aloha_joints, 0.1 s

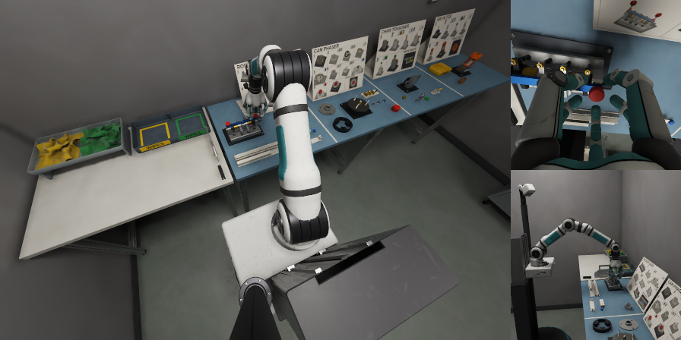R joints 12 44 78 0 58 124, 686 -133 112, 0 0 -100, -72 -70 0, 50, tips 0 -33 147, 31 -10 146, 20 26 146, -19 27 147, -31 -10 147. Torso joints 674. Base. Camera 5 160 783, 46 -20 -87, -39 -92 0
[0.209, 0.771, 1.358, -0.003, 1.010, 2.163, 0.32, 0.000, -0.033, 0.147, 0.031, -0.010, 0.146, 0.020, 0.026, 0.146, -0.019, 0.027, 0.147, -0.031, -0.010, 0.147, 0.674, 0.000, 0.000, 0.000]

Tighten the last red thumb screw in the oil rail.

[0.215, 0.679, 1.453, -0.003, 0.957, 2.157, 0.32, 0.000, -0.033, 0.147, 0.032, -0.010, 0.146, 0.020, 0.027, 0.146, -0.020, 0.027, 0.147, -0.031, -0.010, 0.146, 0.674, 0.000, 0.000, 0.000]
